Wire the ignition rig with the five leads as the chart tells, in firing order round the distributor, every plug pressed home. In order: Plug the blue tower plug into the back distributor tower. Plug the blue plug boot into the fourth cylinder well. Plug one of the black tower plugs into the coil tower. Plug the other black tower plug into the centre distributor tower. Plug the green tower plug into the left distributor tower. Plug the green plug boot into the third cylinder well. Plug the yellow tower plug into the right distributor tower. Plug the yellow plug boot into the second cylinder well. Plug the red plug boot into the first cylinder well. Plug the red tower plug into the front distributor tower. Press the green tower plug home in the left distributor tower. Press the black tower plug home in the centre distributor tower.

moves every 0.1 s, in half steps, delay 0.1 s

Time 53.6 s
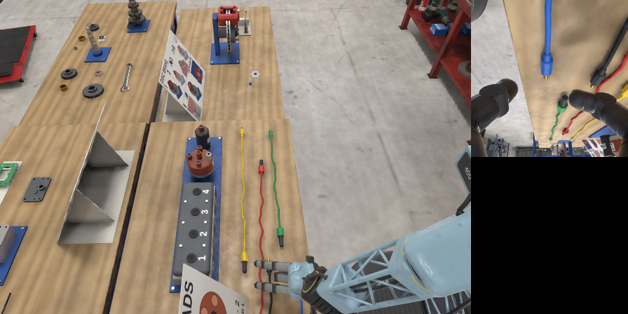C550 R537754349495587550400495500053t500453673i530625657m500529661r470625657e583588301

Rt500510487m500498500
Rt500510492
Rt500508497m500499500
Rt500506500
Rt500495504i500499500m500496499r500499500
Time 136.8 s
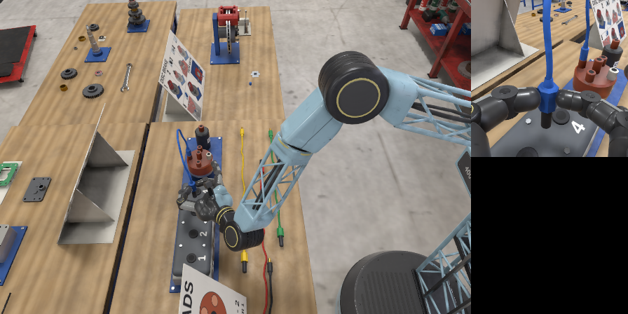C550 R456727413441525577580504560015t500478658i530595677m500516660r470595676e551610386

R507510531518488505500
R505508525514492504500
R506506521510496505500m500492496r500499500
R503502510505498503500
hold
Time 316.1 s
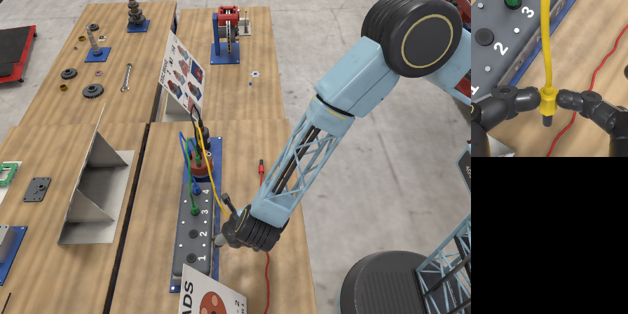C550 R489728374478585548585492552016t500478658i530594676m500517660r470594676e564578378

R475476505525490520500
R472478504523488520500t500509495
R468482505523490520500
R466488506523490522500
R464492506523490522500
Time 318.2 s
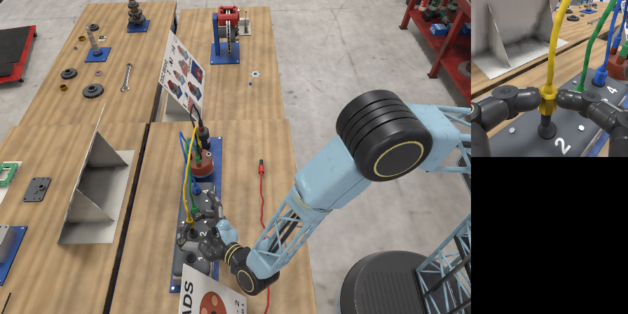C550 R456726379432526568571503570015t500479658i530594676m500517660r470595676e553606347

R501516496512500499500
R499512498
R501508502
R498506501
hold
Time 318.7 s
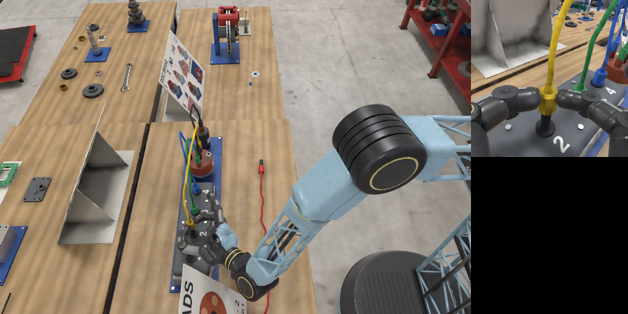C550 R456729379432521570571497570015t500479658i530594676m500517660r470595676e552610345

hold
hold
R502500501t500510495i500501500m500485493r500501500
R504502501t500514492m500479488
R502504501
R500508500t500515492m500478487r500499500
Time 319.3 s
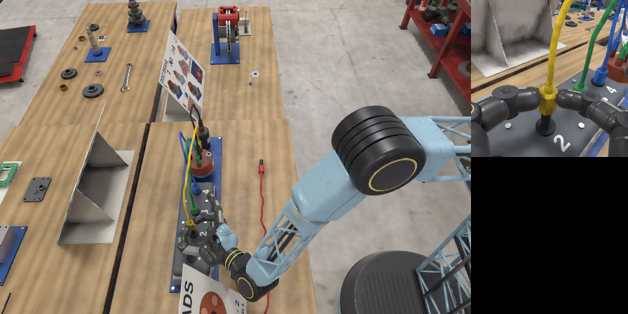C550 R457730379432521570571497570015t500479658i530595676m500517661r470596676e552611345

R500510500
R500512500
R500512500
R500514500
R500516500
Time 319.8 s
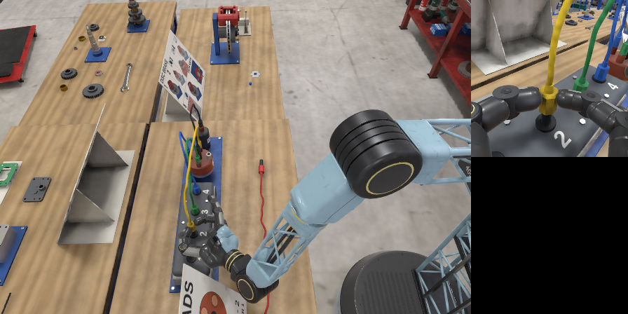C550 R457733379432521570571497570015t500479658i530595676m500517661r470594676e551613345

R500516500
R500520500
R500524500
R500520500
R502522499
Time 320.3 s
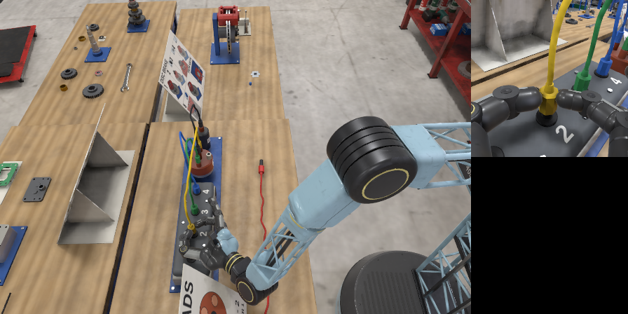C550 R456736379432521570571498570015t500480658i530595676m500517661r470594676e550616344

R500522500
R500522500
R501520502
R501518502
Ri500499500m500476485
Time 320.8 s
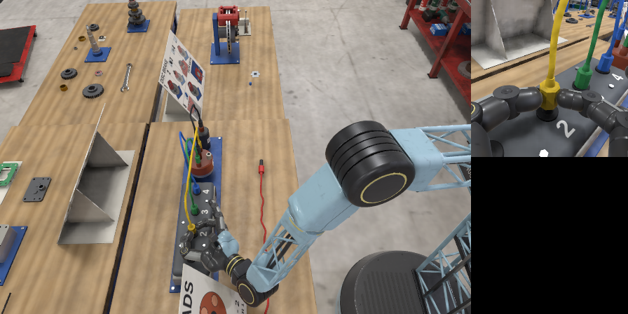C550 R457738379432521570571498570015t500480658i530595676m500518661r470594676e550619344

hold
hold
hold
R499506502t500510495m500482490
R499502502t500504498m500493497
R499500502t500499500m500500501
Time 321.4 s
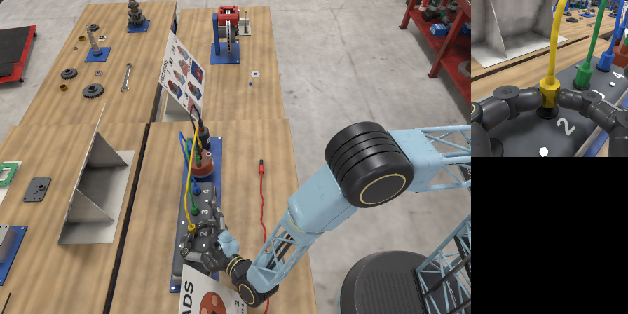C550 R457739379432521570571498570014t500480658i530594676m500517661r470594676e550619344

R499498502m500501500
R497494505t500498500
R496492507m500502500
R494492508t500496500i500502499m500504500r500502499
R493492511t500492500i500511495m500508499r500511494
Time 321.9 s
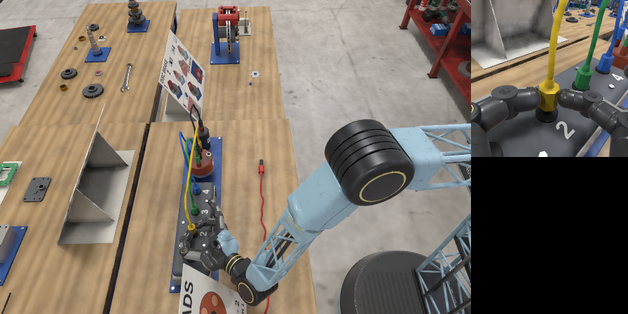C550 R456738379432521570571497570018t500478658i530594676m500519661r470594676e550618344

R495494510t500492501i500520489m500508499r500520489
R496496507t500495500m500504499r500520488
R499496504t500499500i500516490m500500499r500514491
Rt500502500i500512491r500511492
R500500500i500509493r500509493
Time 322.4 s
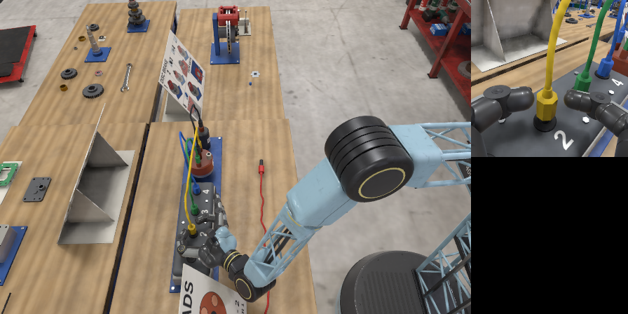C550 R455737381432521570571497570032t500471658i530618663m500526660r470616663e550617346

Ri500504496m500499500
Rt500502500i500505496m500499500r500503497
Rt500504500m500495500
Rt500504500
Rt500504500m500495500
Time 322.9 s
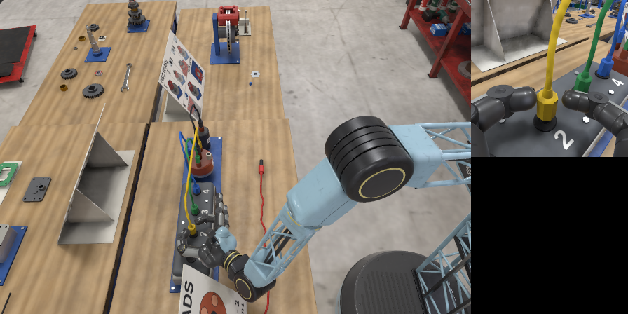C550 R455737381432521570571497570025t500475658i530624658m500523660r470624657e550617346

Rt500498500m500495500
Rm500495500
Rt500500499m500499500
Rt500507497i500497503m500491495r500497503
Rt500514493i500494505m500482488r500494505
Rt500518491i500493506m500475484r500493506
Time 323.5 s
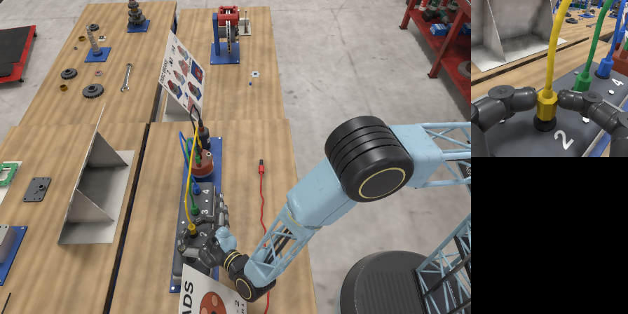C550 R455737381432521570571497570018t500476657i530624658m500517659r470623658e550617346

Rt500516492i500492506r500492506
R502502499t500516492i500492506m500475485r500492506
R502504499t500516492i500492506r500492506
R502510499i500492505r500492505
R502514499i500492505r500492505
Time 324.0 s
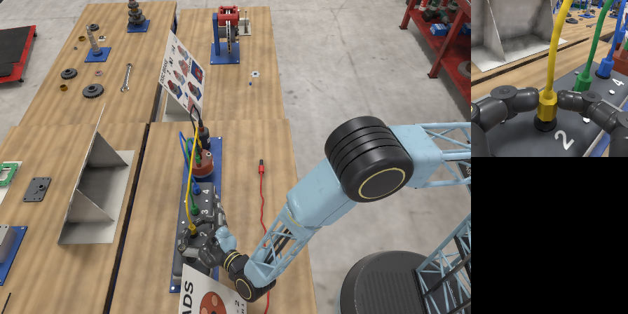C550 R455737381432521570571498570016t500478657i530612667m500517658r470612667e550617346

R502520499i500492505r500492505
R502526501i500492505r500492505
R502528501i500493504r500492504
R502526501
R502524499r500495502
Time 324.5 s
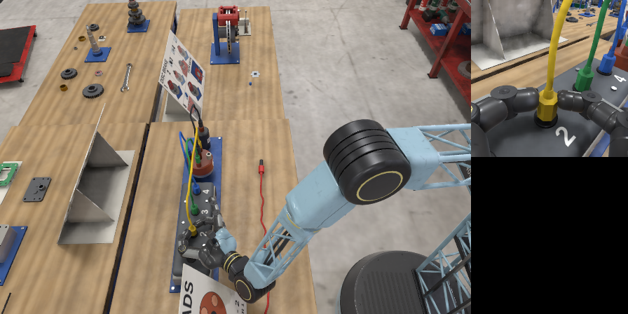C550 R455739381432521570571498570016t500478657i530600674m500517658r470599674e549619346

R502522499i500498501r500496502
R500520500
R502520501
hold
hold
hold
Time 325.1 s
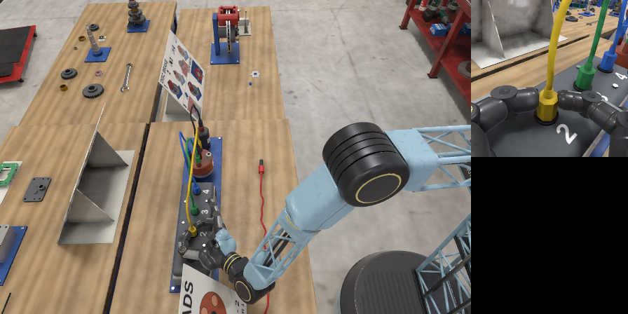C550 R455740381432521570572498570016t500478657i530598675m500517658r470597675e549621346

R502522499
R502524499
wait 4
R502518499
R502510501
R502506501
R501502502
R501498502
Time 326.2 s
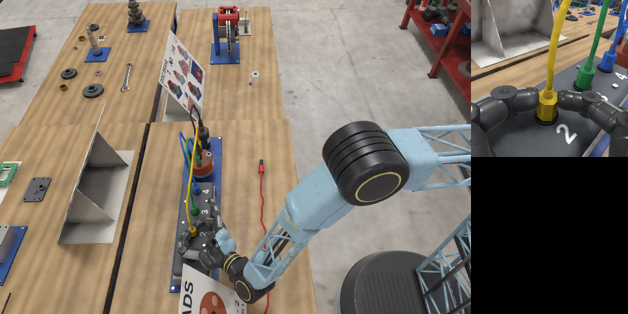C550 R455740381432522570571498570016t500478657i530598675m500517658r470597675e549620346

hold
R501498502
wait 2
Rt500509496m500486494r500499501
Rt500500501m500499500r500500501
Rt500499500m500499500r500499500
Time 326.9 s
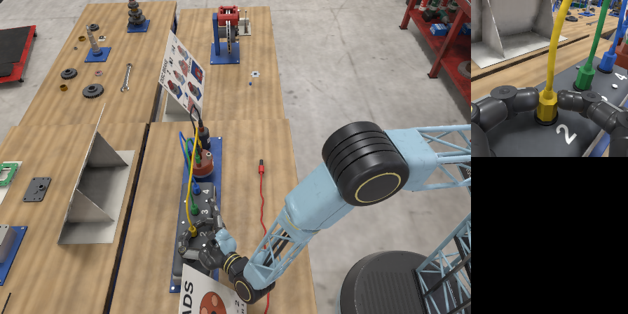C550 R455740381432522570571497570016t500478657i530598675m500517659r470598675e549620346

R502498501m500500499r500500499
R508494493t500500499m500500499r500499500
R518486482t500500499m500501499
R532478466499498498500t500496499i500502499m500505499r500502499
R543472454497494497500i500514492m500507501r500514492
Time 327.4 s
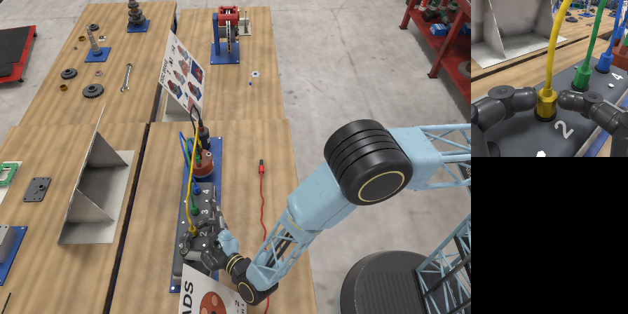C550 R458738379432521570571497570020t500475657i530598675m500518659r470597675e550618345

R556468456493488492500t500497500i500516490r500517490
R566466470490482488500t500500501i500515490r500516490
R565468500489476484500i500512491r500514490
R558476527489472484500i500511491r500511491
R551486545490468482500i500509493r500508493
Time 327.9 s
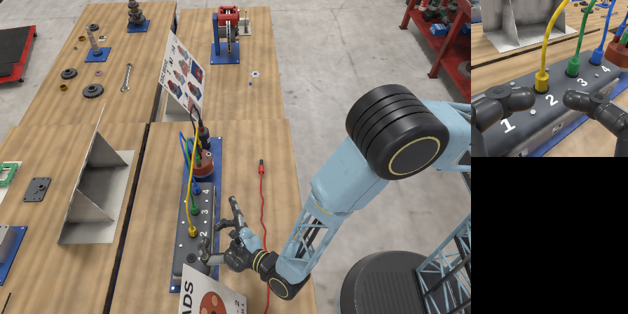C550 R474730373423534555557496582029t500473658i530619662m500525660r470620661e557595347

R546490551492468481500r500505496
R541490555492468481500
R538492558495466483500
R535494561495466483500
R531494562497466482500
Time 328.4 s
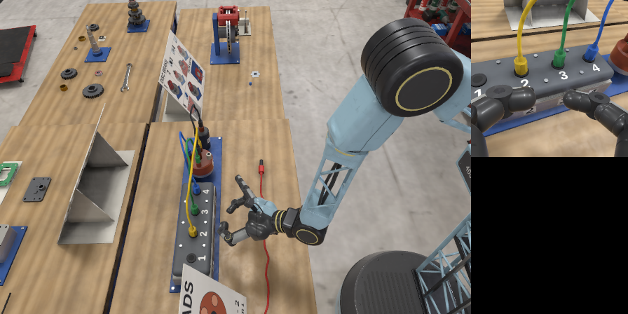C550 R484728386418548530531494595029t500473658i530625657m500525660r470625657e562581367

R528494559498466480500e532458588
R527494557498466480500
R527496555498466480500
R527496555500466479500
R524498553502468479500
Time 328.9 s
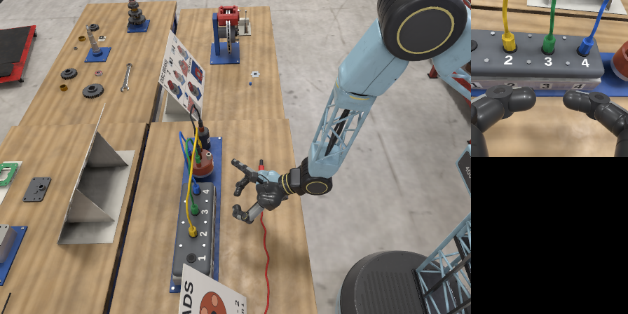C550 R491727399422562506501492600029t500473658i530624657m500525660r470625657e571571389

R524498551504468478500
R521500550506468477500
R520502553506468477500e541484582
R519504551508468477500
R518506547508470477500
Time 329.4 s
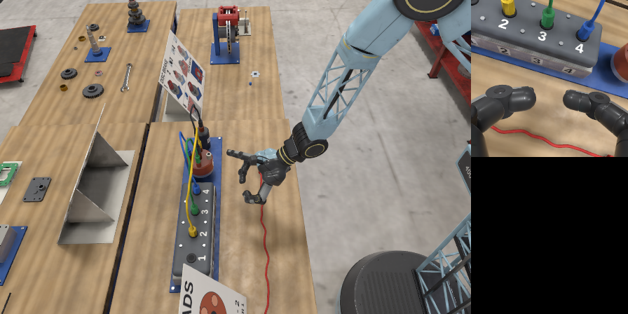C550 R497728411435576490472488595029t500473658i530624657m500525660r470625657e580566408

R516506541509474481500
R515506535508478483500
R512506528508480483500
R511506522507484488500
R508504521506486492500e547526588
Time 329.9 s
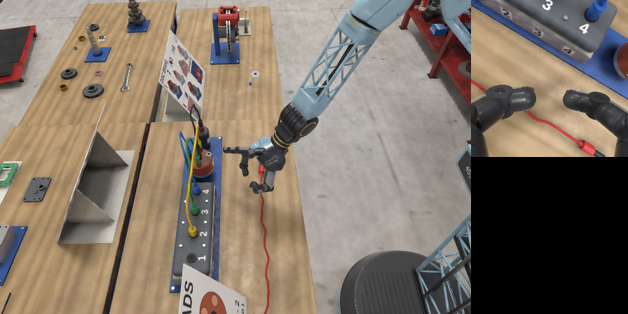C550 R500729418449585486454487588029t500473658i530624657m500525660r470625657e589568426

R505506515507490494500
R501506518507492494500e555552609
R505504515504490493500e569566628
R510502526507484489500
R514504533513476486500
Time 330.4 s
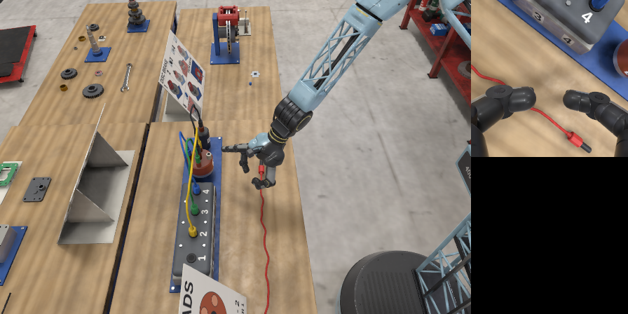C550 R502730423456589486445485582029t500473658i530624657m500525660r470625657e600577448

R514512533516472485500
R513514536518472484500
R513516538520474484500
R514516540521474486500e493518506
R511516538521474487500
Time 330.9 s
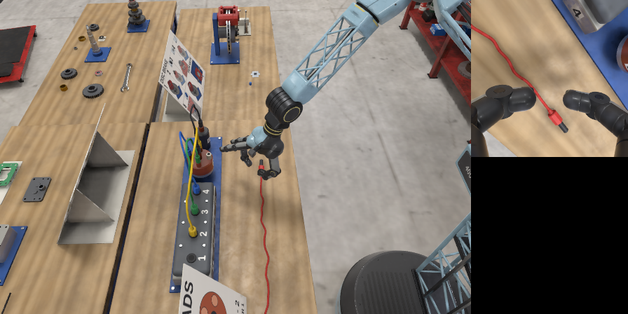C550 R506733433471595492425483564029t500473658i530624657m500525660r470625657e608589463

R514516540524474489500
R513516538526474490500
R513518536526474490500
R511526536525474493500e473500481
R514534540527474494500
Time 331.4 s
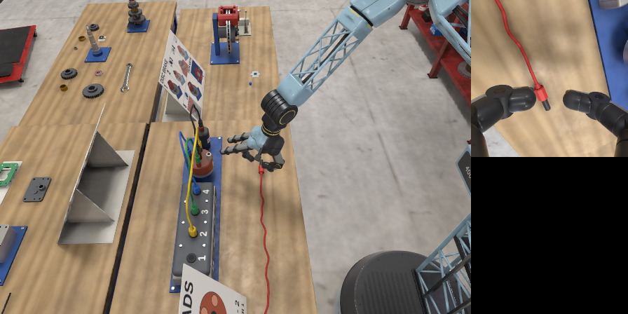C550 R509738443480598507411479540029t500473658i530624657m500525660r470625657e604589460

R513542538529474498500e466504477
R512546534529476500500
R512548532525478501500
R509544529523480500500
R507536523519484501500
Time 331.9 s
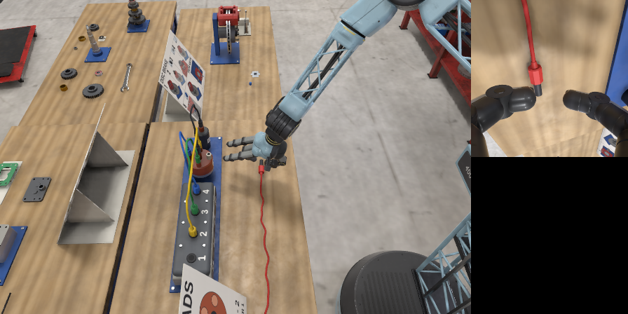C550 R512749453478595524404474514029t500473658i530624657m500525660r470625657e596591455

R505528515513490502500
R502516508507494502500
R503508503504498501500
hold
R499500498
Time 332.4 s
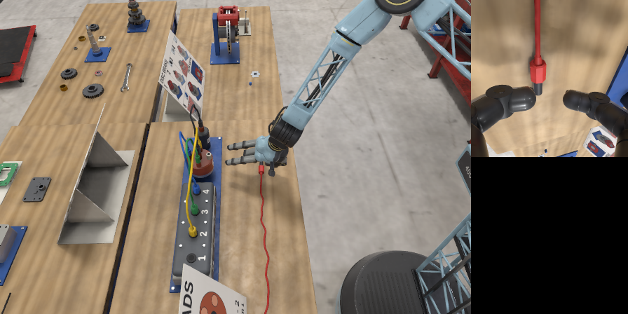C550 R513754456475592531404473505029t500473658i530624657m500525660r470625657e592595454

hold
R500502500
R502508499
R503516497
R503524497499502498500
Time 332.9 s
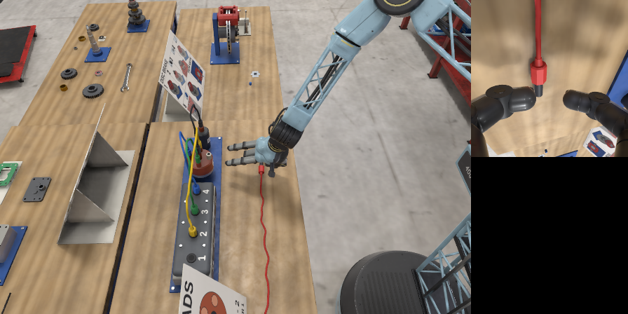C550 R513755456475592531404473505029t500473658i530624657m500525660r470625657e592595454

R501530498
R499536498
R502536499e493534512
R502532499
R502522499
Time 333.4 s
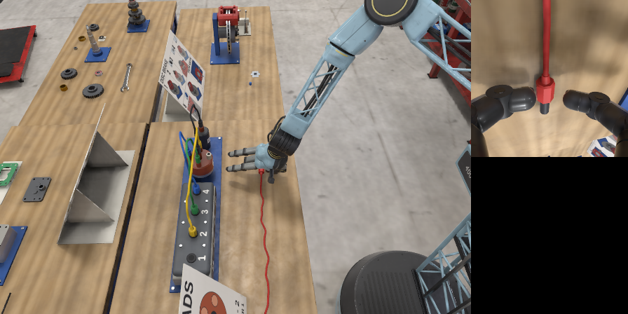C550 R514764456477592531404474506029t500473658i530624657m500525660r470625657e589602455

R499516498
R500508500
hold
hold
hold
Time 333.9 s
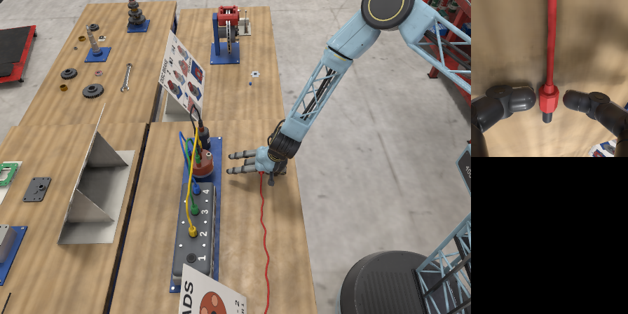C550 R514767456476592531404473506029t500473658i530624657m500525660r470625657e588605456

Rt500502500m500498500
Rt500505500m500496500
Rm500496500
Rt500504500m500496500
Rt500503500m500496500
Rt500503500m500496500
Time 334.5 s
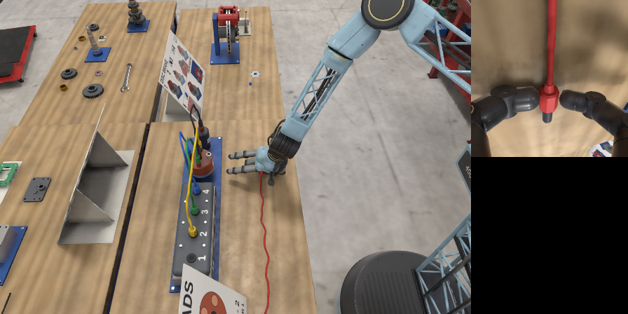C550 R514767456476592531404473506020t500478658i530624657m500521660r470625657e588605456

Rt500503500m500496501
Rt500504500m500499501
Rt500500499m500498499r500499501
R500502500t500501498i500497503m500495497r500497503
Rt500503497i500492507m500492495r500492507
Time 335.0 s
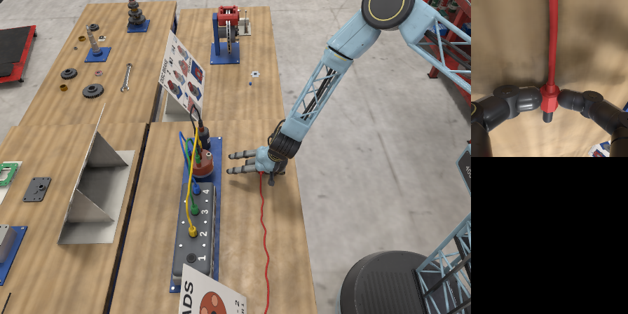C550 R514767456476592531404473506016t500479658i530624657m500519661r470625657e588605456

Ri500491507r500491507
Rt500505498i500490508m500492496r500491507
Ri500492506r500492506
Ri500492505r500492505
Ri500495504r500492505
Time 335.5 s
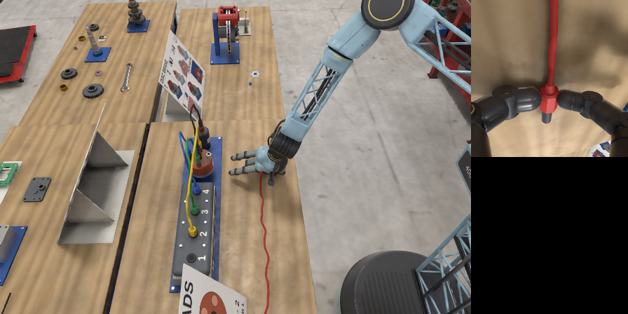C550 R514767456476592531404473506016t500479658i530612667m500518660r470613667e588605456

Ri500495503r500493504
Ri500494503r500492504
Ri500496502r500493504
Ri500496502r500493504
R500498500i500495503r500494503
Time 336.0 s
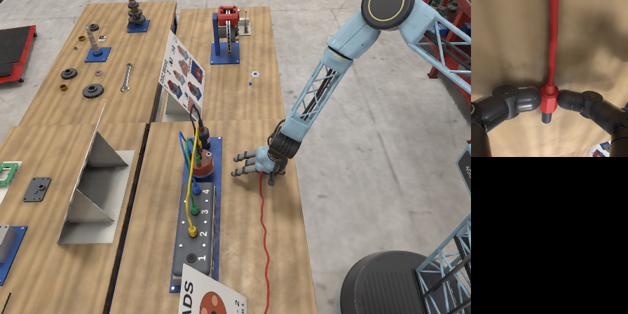C550 R514767456476592531404473506016t500479658i530603672m500518660r470601674e588605456

R500494500
R499488498
R499482498
R498478499
R498472499
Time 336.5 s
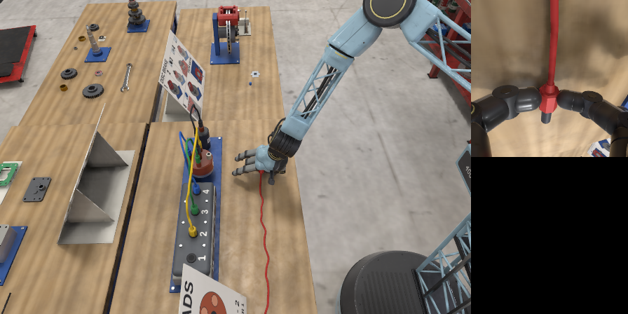C550 R514764455476592531404473506016t500479658i530598675m500518660r470596676e589603456

R499470498
R500466500
R501468502
R500472500
R500480500
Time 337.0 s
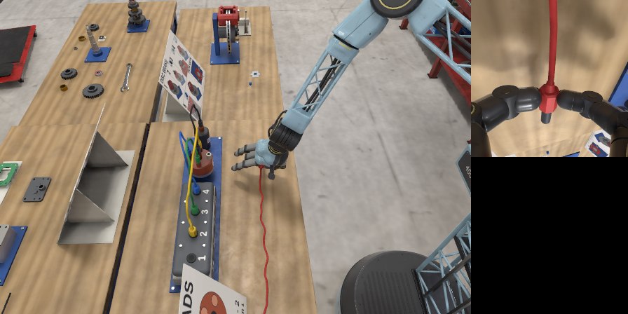C550 R513757455476592531404473506016t500479658i530598675m500518660r470596676e590597454

hold
hold
R500500500
hold
hold
R500492500t500506497i500501499m500490495r500501499
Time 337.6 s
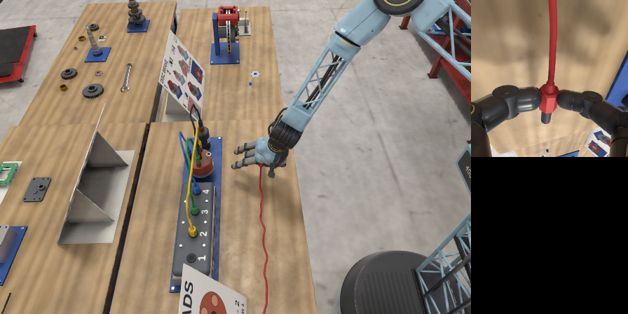C550 R513755455476592531404473506016t500479658i530598675m500518660r470596676e591594453

R500486500501500498500t500510495i500503498m500483491r500503498e503492497
R500480500503500497500t500514492i500502499m500477486r500502499
R498478501503500495500i500499500r500501500
R499462502504498493500t500515491m500477486r500498501
R500444506507498488500
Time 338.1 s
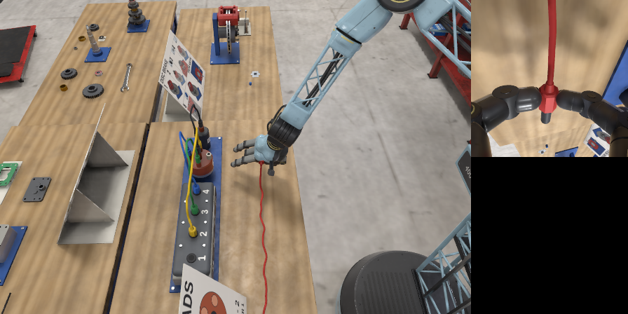C550 R513750455479592532403476505015t500479658i530599675m500517659r470598675e591592452

R500424506508498485500i500497501e508450471
R497412503510498485500i500497501
R497406503509498483500e515448473
R498404501509500483500
R499404502508500485500e520454477
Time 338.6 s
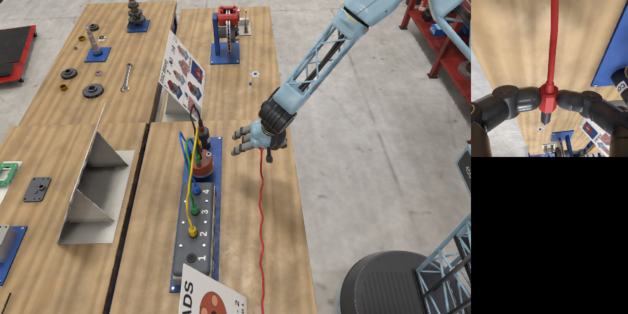C550 R513729457490591539401488501015t500479658i530595676m500517659r470595676e594579444

R497402505507500488500
R497402505505500490500
R497402503503502491500e530456481
R499404502
R502404506499502496500
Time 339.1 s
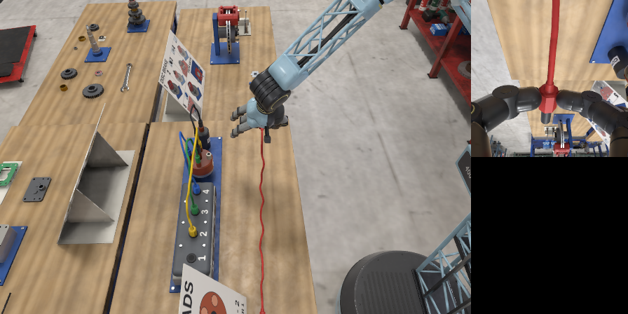C550 R513702458498590543400497501015t500479658i530595676m500517659r470595676e602565437

R502402506499504498500e538458487
R502404506498508499500
R502408506497510497500
R504408507495510497500e531470487
R504404505496512499500
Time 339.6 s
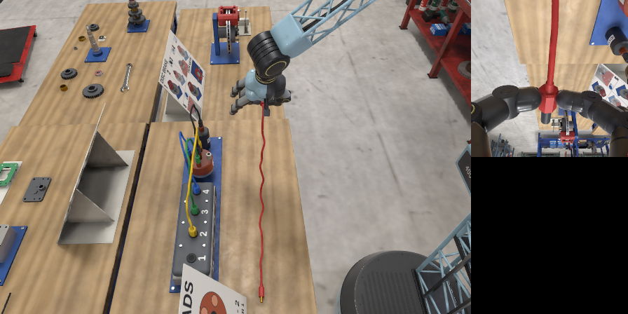C550 R514678459502591541400499507015t500479658i530595676m500517659r470595676e612555433

R504404507496514499500
R502406506496516499500e523478487
R501408504493518498500
R504410507491522498500
R506414507491528498500
